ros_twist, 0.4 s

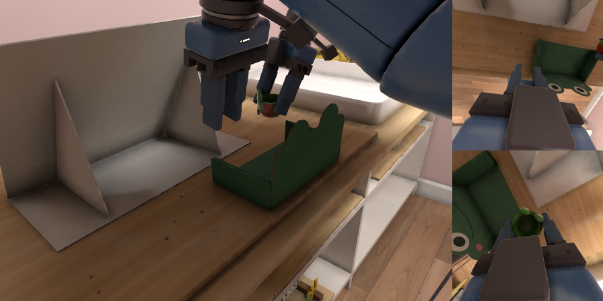R 449 -233 105, 26 33 -91, 79 -61 0, 58. L 451 2 170, 17 -12 -98, -38 -92 4, 26. Base. Camera 277 388 333, 36 -81 -46, -92 -38 -4

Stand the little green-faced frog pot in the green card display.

right_twist: {linear: {x: -0.043, y: 0.212, z: -0.015}, angular: {x: -0.01, y: 0.00, z: 0.43}}
right_gripper: {position: 0.052}
left_twist: {linear: {x: 0.000, y: 0.000, z: 0.000}, angular: {x: 0.00, y: 0.00, z: 0.00}}
left_gripper: {position: 0.026}
cmd_vel: {linear: {x: 0.000, y: 0.000}, angular: {z: 0.000}}
